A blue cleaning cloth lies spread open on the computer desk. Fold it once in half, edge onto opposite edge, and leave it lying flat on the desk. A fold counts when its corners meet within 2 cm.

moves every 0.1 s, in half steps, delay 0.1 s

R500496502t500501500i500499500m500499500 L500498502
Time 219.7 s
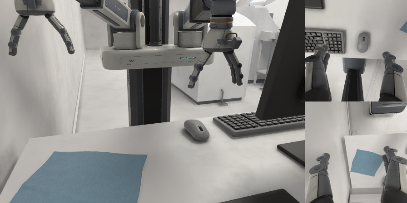C520 R425518403500600501597500525126t500425646i512574647m488574647e434463426 L548540402500600499403500474126t500575645i512426647m488426647e548483428

R512500495500506500500t500509500i500491500m500491500
R529504483500514500500t500512500i500488500m500488500
R554508466500522500500t500511500i500489500m500489500 L502498502
R574514449500528500500t500508499i500490499m500490499
R587522442498532500500t500507500i500489500m500489500
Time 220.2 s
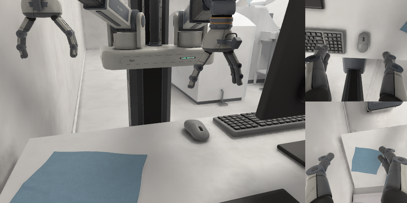C520 R435520396500600501599500510105t500438646i512560647m488560647e442465419 L548540402500600499403500474126t500575645i512426647m488426647e548483428

R587526442498532500500t500506500i500489500m500489500
R581528448500530498500t500506500i500488500m500488500
R576530449500530498500t500507500i500489500m500489500
R572534451498532498500t500508500i500489500m500489500 L500496502
R570536455498532500500t500508500i500488500m500488500
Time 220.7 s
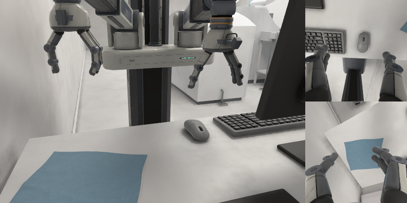C520 R457529381500600501598500481079t500448646i512543647m488543647e459472405 L548540402500600499403500474126t500575645i512426647m488426647e548483428

R564540459498530500500t500508500i500488500m500488500
R560544461498530500500t500509500i500488500m500488500
R556546465498530498500t500509500i500495500m500495500
R552548466500530498500t500509500i500495500m500495500
R547552470500532500500t500512500i500496500m500496500
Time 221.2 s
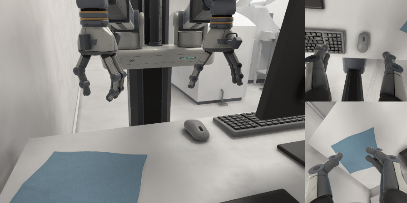C520 R473542370500600500589500454053t500461646i512531647m488531647e473483395 L548540402500600499403500474126t500575645i512426647m488426647e548483428

R543556472498532500500t500505500i500499500m500499500
R539558476498530500500t500510498i500491498m500491498
R533560478498530498500t500504500i500499500m500499500
R527554483498528498500t500509498i500493498m500493498
R519538489500524500500t500517495i500488497m500488497
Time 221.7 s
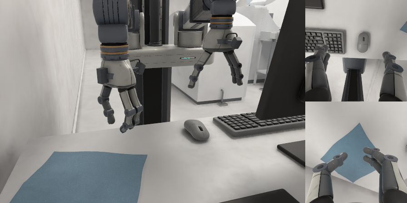C520 R482558363501600500572499431036t500472645i512525646m488525646e481496389 L548540402500600499403500474126t500575645i512426647m488426647e548483428

R510522496500518500500t500500501i500502500m500502500
hold
Rt500491503
hold
hold
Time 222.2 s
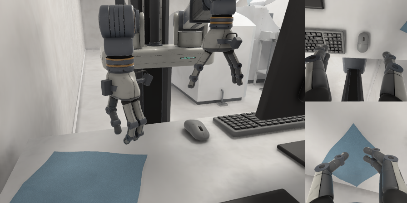C520 R484561363501600500567499425038t500472646i512527646m488527646e482499388 L548540402500600499403500474126t500575645i512426647m488426647e548483428

hold
hold
R500494502
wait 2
R500498502
R500512502
R500528502
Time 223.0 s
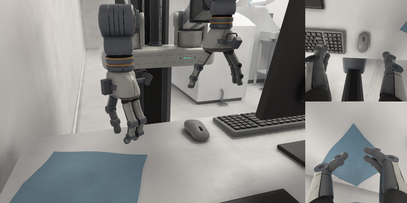C520 R484562363500600500567499425038t500472646i512527646m488527646e482500388 L548540402500600499403500474126t500575645i512426647m488426647e548483428

R500544502
R500552502
R500556502
R500552502
R500542502
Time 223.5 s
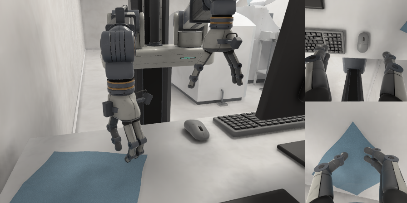C520 R483576363500600500567500425038t500472646i512527646m488527646e482512388 L548540402500600499403500474126t500575645i512426647m488426647e548483428

R500532502
R500522502
R500512502
hold
hold
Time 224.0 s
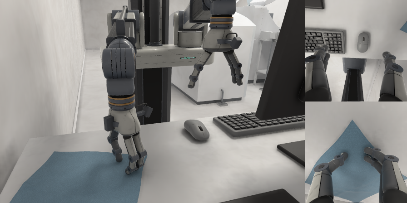C520 R483582363500600500567499425038t500472646i512527646m488527646e482517388 L548540402500600499403500474126t500575645i512426647m488426647e548483428

hold
R504500506500498500500
R507500516500496500500
R515500533500494500500
R522500549500490500500
R525500559500488500500t500499500
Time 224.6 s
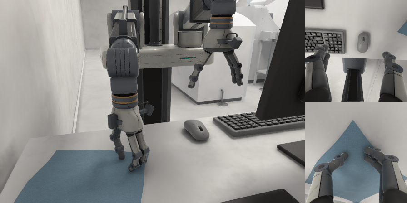C520 R486582369500600500570500429037t500473645i512527646m488527646e484517394 L548540402500600499403500474126t500575645i512426647m488426647e548483428

R527500563500486498500
R525502563500486498500
R525502561500488500500
R527502561500488500500t500498501
R527502561500486500500
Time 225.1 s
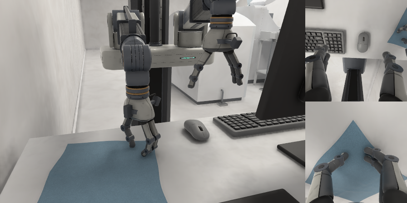C520 R493582384500600499578500437037t500473645i512527646m488527646e489517409 L548540402500600499403500474126t500575645i512426647m488426647e548483428

R527502563500486498500t500497501i500501501
R527502563500488498500
R527502561500488500500
R527502561500486500500
R523502555502488498500
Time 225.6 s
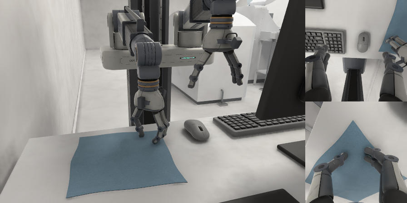C520 R499582399500600499585499448038t500472645i512527647m488527646e495516424 L548540402500600499403500474126t500575645i512426647m488426647e548483428

R518502543502492498500t500498501
R511502527500494500500
R505502514
hold
hold
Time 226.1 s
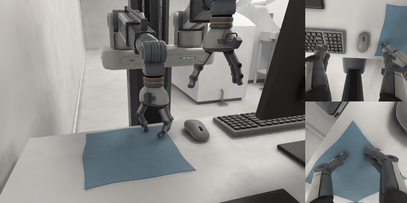C520 R502582405500600499587500452039t500471646i512527647m488527646e496516430 L548540402500600499403500474126t500575645i512426647m488426647e548483428

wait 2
R500490502 L500498502500510500500t500492500i500509500m500509500
R500478502t500499500 L500498502500522500500t500488500i500512500m500512500
R494464498500504498500t500501500 L500498502500532500500t500489500i500511500m500511500
R488454493500508500500 L500498502500536500500t500491499i500511499m500511499
R477454487500514500500 L496498500500536500500t500493500i500511500m500511500
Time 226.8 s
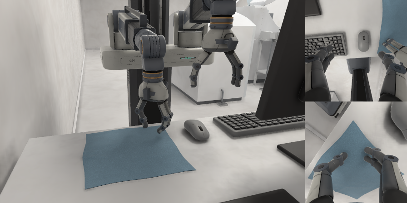C520 R501575404500600500586499449039t500471646i512527647m488527646e495511429 L548540402500600500400500495106t500563646i512439647m488439647e548483428

R469458481500518500500 L490502498500536500500t500494500i500511500m500511500
R461464476500520500500 L482506495500536500500t500494500i500512500m500512500
R459468472500522500500 L476508493500536500500t500493500i500512500m500512500
R459474472500524500500 L468512491500538500500t500493500i500512500m500512500
R459476472500524500500 L463514488500538502500t500492500i500512500m500512500
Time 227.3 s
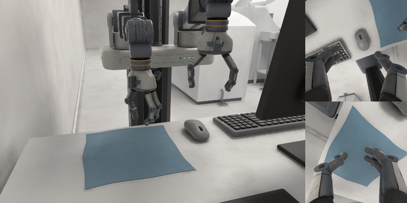C520 R491567398501600500575499434039t500471646i512527647m488527646e487504423 L543543400500600500404500529079t500553646i512457647m488457647e544485426

R459478474500522500500 L461516488500536502500t500491500i500512500m500512500
R457480474500522500500 L459520488500536500500t500491500i500512500m500512500
R459484472500522500500 L457522488498536500500t500491500i500505500m500505500
R459488472500524500500 L457522488498536500500t500491500i500505500m500505500
R459490472500524500500 L457522488500536500500t500488500i500504500m500504500
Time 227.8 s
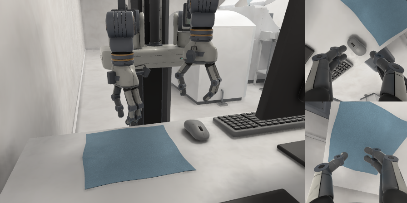C520 R480563390501600500559499419039t500471646i512527647m488527646e478501415 L532549396500600499420500559053t500540646i512469647m488469647e534490422

R459492474500522500500 L459524486500536500500t500488500
R459496474500522500500 L459524486500536502500t500492498i500508498m500508498
R459496474500524502500 L459524488500536502500t500497500i500501500m500501500
R459496472500524502500 L459526488500538500500t500498500
R459494474500522500500 L463526488500538500500
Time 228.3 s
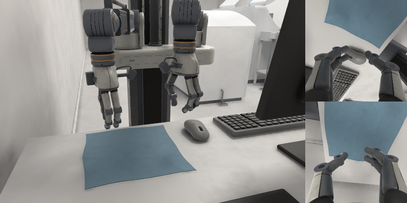C520 R469562382501600500540500408039t500471646i512527647m488527646e469500407 L520556392500600500444500583037t500529645i512475646m488475646e525496417

R461496476500520500500 L468522491500536500500
R465496478500520500500 L472516493500536502500
R475496483498516500500 L480512495500532502500
R482496489498510500500 L488508497500526500500
L494502500498516500500
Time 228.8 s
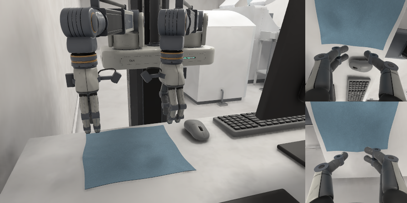C520 R460562376501600500525499403039t500471646i512527647m488527646e462500402 L514561390500600501472499596037t500528645i512474647m488474647e519500414

hold
hold
hold
hold
L502494504
hold
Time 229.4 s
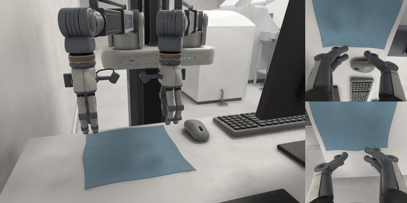C520 R460562376501600500525499403039t500471646i512527647m488527646e462500402 L514561390500600500475500597037t500528645i512474647m488474647e519500415

hold
hold
R500512502 L500512500
R498530500 L502528498
R496544500 L502544496
R496552500500500502500 L502552494
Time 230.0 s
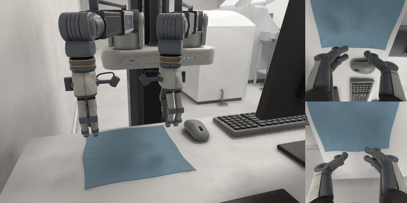C520 R460566376501600500525500403039t500471646i512527647m488527646e462505401 L514565389500600500475500597037t500528645i512474647m488474647e519505414

R496554500 L500556494
R496550500 L502552496
R496542502 L502542498
R500532502 L500530500
R500520502 L500520500
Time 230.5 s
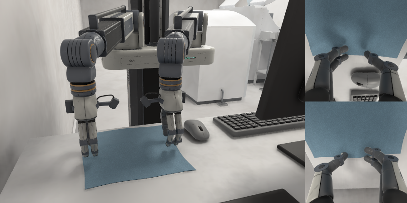C520 R459580376500600500525500403039t500471646i512527647m488527646e461516401 L514579387500600500475500597037t500528645i512474647m488474647e519516413

R500510502 L500512502
R500504502i500499500
Li500499500
Li500499500
Ri500499499 Lm500499500
Rt500505500i500495500m500497501 Lt500496500i500503500m500503500
Ri500494500m500496501 Lt500495500i500504500m500504500
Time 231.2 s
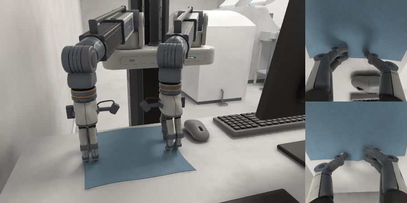C520 R459582376500600500525500403038t500472646i512527647m488527646e461517400 L514580387500600499475501597037t500528645i512474646m488474646e519517413

Rt500505500 L502504502
Rt500505500i500495500m500495500 Lt500495500i500504500m500504500
Rt500505500i500494500m500495500 Lt500496500i500504500
R500502502t500505500m500495500 Lt500496500i500504500m500503500
Rt500505500i500494500m500495500 Lt500496501i500504501m500503501
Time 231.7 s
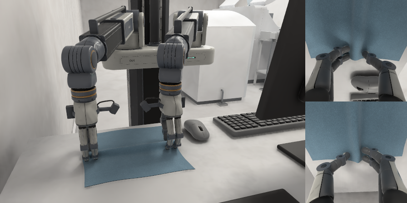C520 R459582376500600500525500403025t500479646i512520647m488521647e461517401 L514580387500600500475500597026t500522645i512479646m488478646e519517412

Rt500505500i500494500m500495500 L500502502t500496501i500504501m500503501
Rt500505500i500494500m500495500 Lt500496500i500504500m500503500
Rt500505500i500494500m500495500 Lt500494500i500505500m500504500
Rt500505500i500494500m500495500 Lt500494500i500506500m500505500
R502504502t500505500i500494500m500495500
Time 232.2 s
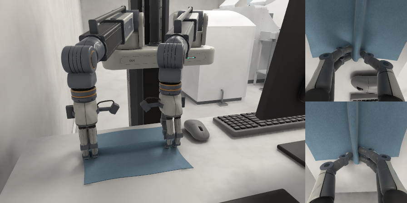C520 R459582376500600500525500403010t500486645i512512647m488514646e461517401 L514580388500600500475500597015t500516646i512484647m488483646e519517413

Rt500505500i500494500m500495500 Lt500495500i500505500m500504500
Rt500504500i500494500m500496500 Lt500495500i500505500m500504500
R500502500t500504500i500495500m500496500 L502504500t500495500i500505500m500504500
Rt500504500i500494500m500496500 Lt500495500i500505500m500504500
Rt500505500m500496500 Lt500495500i500505500m500504500
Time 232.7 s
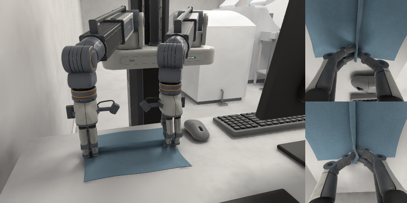C520 R459582376500600500525500403000t500491646i512505647m488507646e461517400 L514580387500600500475500597001t500508645i512491647m488489646e519517412

R500504502t500501500i500498499m500495500 Lt500495500i500505500m500504500
Rt500500499m500495500 Lt500499500i500506500m500504500
R500504502m500494500 Lt500500499i500504499m500505500
Rt500506498i500494498m500497498 Lt500500499i500502499m500506500
Rt500510497i500492497m500496497 Lm500506500
Rt500513495i500490496m500494496 L500504504m500503500
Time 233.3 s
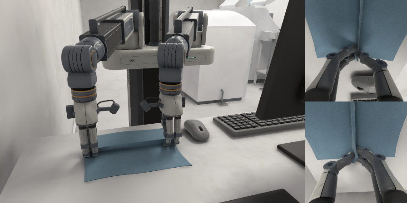C520 R459582376500600500525500403000t500490646i512504647m488504647e461517401 L514580387500600499475501597000t500508646i512494647m488493647e519517412

Lt500496498i500504498m500503498
Lt500492496i500507497m500505497
Lt500490496i500509497m500507497
Lt500490496i500508497m500507497
L502502502
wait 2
R500500502 L502500502
R500496502 L502496502
R500484502498500500500 L502484502498500498500
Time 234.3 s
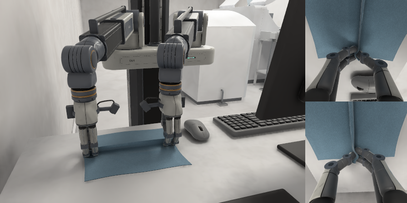C520 R459582376500600500525500403000t500492646i512504647m488505646e461516401 L514580387500600500475500597000t500507646i512495647m488494646e519517413

R500466502494500500500 L502466502494500498500
R500438502488500497500 L500438502490500498500
R500416498484500495500 L500416498484500495500
R502408492480500495500 L502408490480500493500
R507410480476500495500 L507412480476500493500
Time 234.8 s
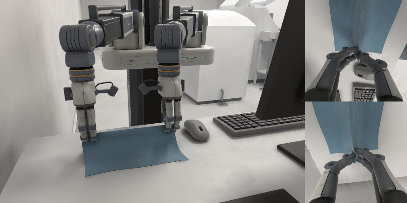C520 R459565374503599489525488404000t500492646i512504647m488505646e460503406 L514564386504599489475512596000t500507646i512495647m488494646e518503418

R512422465474500495500 L510424464474500495500
R514436453474500493500 L512438453474500495500
R517458443474500493500 L515458443474500493500
R517474443474500493500 L517474441474500493500
R514486453478500495500 L514486451478500495500
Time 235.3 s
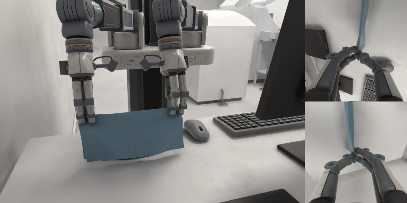C520 R463551361509594466523465409000t500492646i512504647m488505646e460494406 L518550372509594466476535591000t500507645i512495647m488494646e518494418

R510492466484500497500 L510492466484500497500
R505496484490500498500 L505496484490500498500
hold
hold
hold
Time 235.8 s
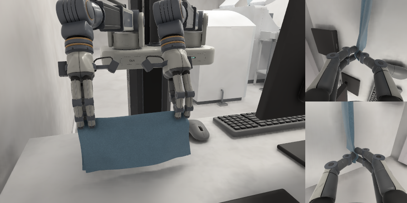C520 R464551356510591459523458412000t500492646i512504647m488505646e461495406 L519549367511591459477542588000t500507645i512495647m488494646e518495417

hold
R502496502
hold
hold
hold
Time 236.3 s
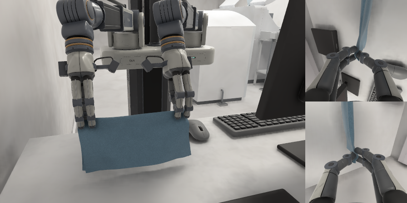C520 R464551356510591459523458412000t500492646i512504647m488505646e461495406 L519549367511591459477542588000t500507645i512495647m488494646e518495417

R497502514 L497502514
R495508528500498500500 L493510528
R492514538 L490514538
R490518546 L490518548
R483522569 L485522571
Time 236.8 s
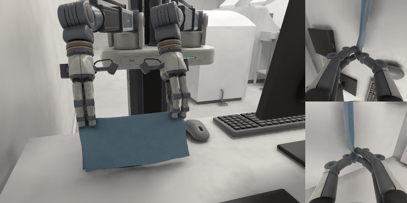C520 R463554363511591459524458412000t500492646i512504647m488505646e459498413 L517553374511591459477542588000t500507645i512495647m488494646e516498424

R476522593 L478524593
R473524605 L475524605
R475530603 L475528603
R478548591 L478546591
R478566577 L482566579
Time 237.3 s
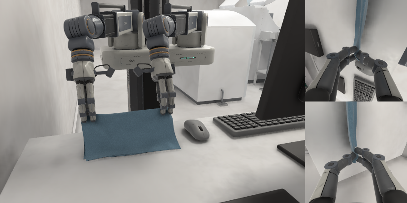C520 R456563388511590459523457413000t500492646i512504647m488505646e454506438 L510562399511590459477543587000t500507645i512495647m488494646e512506449

R483570563 L485572565
R485566555 L487566555
R490550540 L492550540
R493534524 L497532524
R497516512 L499516512
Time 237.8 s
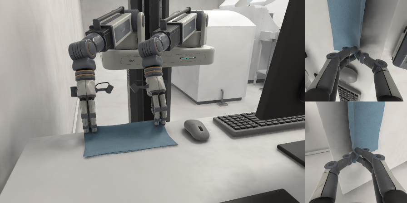C520 R453579400511591459524458413000t500492646i512504647m488505646e452518449 L507578412511591459477542588000t500507645i512495647m488494646e510518460

hold
hold
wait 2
R500498504t500510496i500491496m500494497 L500496504t500491496m500506497
R498496506500502500500t500503498i500498498m500500499 L500494506t500498498i500501498m500500499
R498494510t500490499i500512499m500512500 L500492510t500511500i500488500m500489500
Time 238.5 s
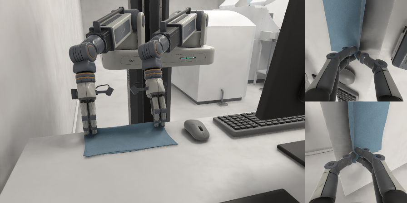C520 R452579401511591459523458412000t500492646i512504647m488505646e452518450 L507578413511591459477542588000t500507645i512495647m488494646e510519461

R497490512t500482499i500520499m500520500 L497490512t500519500i500480500m500481500
R497482514504500502500t500481500i500522499m500520500 L497482512504500502500t500520500i500480500m500481500
R497470514510500502500i500515500 L497470512508500502500t500513500m500487500
R499450512516500505500t500495500i500507500m500506500 L497450512514500505500t500505500i500494500m500494500
R500432508520500505500 L498434510520500505500
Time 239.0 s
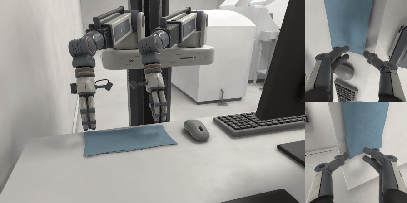C520 R451573405509593465523464410036t500473645i512526646m488525646e452512450 L506572416509593464476537590035t500527645i512475646m488474646e510512461

R500418506522500505500 L500418504524500507500
R500410504524500505500 L500410502524500507500
R502414502522500507500 L500414502522500505500
R502428500518500505500 L500428500518500503500
R502458500512500503500 L500456500512500503500
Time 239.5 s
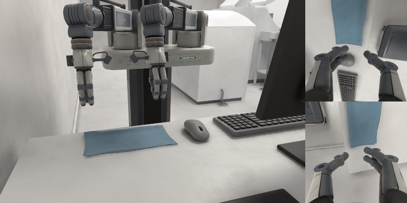C520 R451552406504599484525483405036t500473645i512526646m488526646e454493440 L506551417504599483475517595036t500527645i512474647m488474646e512493451

R500484500
hold
hold
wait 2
L500500500
hold
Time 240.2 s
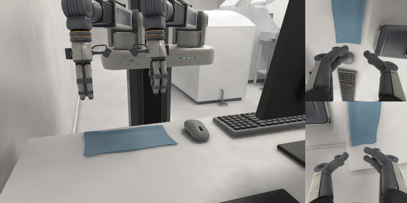C520 R451550405504599486525485404036t500473645i512526646m488526646e454491439 L506549417504599486475515596036t500527645i512474647m488474646e512491450

hold
hold
hold
hold
hold
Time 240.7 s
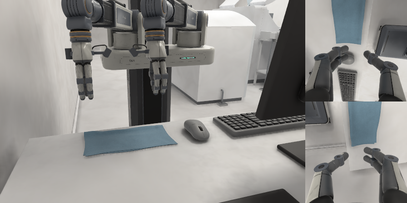C520 R451550405504599486525485404036t500473645i512526646m488526646e454491439 L506549417504599485475515596036t500527645i512474647m488474646e512491450

hold
hold
hold
hold
hold
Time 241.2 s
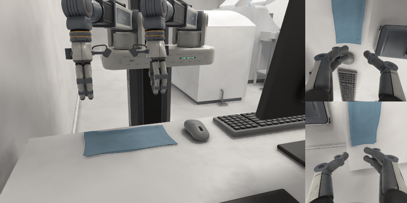C520 R451550405504599486525485404036t500473645i512526646m488526646e454491439 L506549417504599485475515596036t500527645i512474647m488474646e512491450

done
